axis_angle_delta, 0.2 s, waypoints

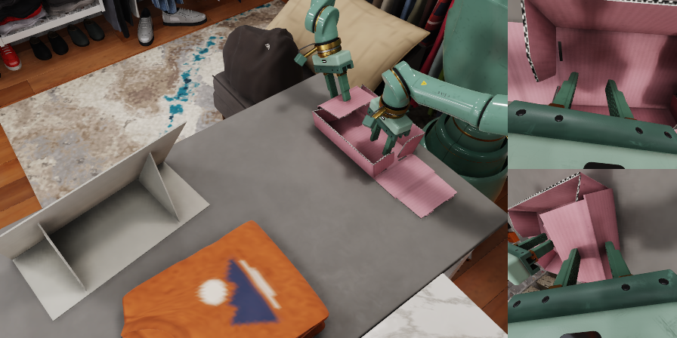R 490 -182 81, 1 53 -85, -2 -85 -53, 41. L 492 -14 39, 1 0 -100, -16 -99 0, 45. Base. Camera 1216 447 925, -36 -51 -78, -82 57 0

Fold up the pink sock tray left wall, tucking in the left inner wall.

right position: 0.0 -0.4 -0.8; rotation: -0.97 0.20 -0.11 1.4; gripper: 3.9
left position: 0.1 -0.1 2.2; rotation: 0.06 0.00 -1.00 10.1
base: 0.0 0.0 0.0
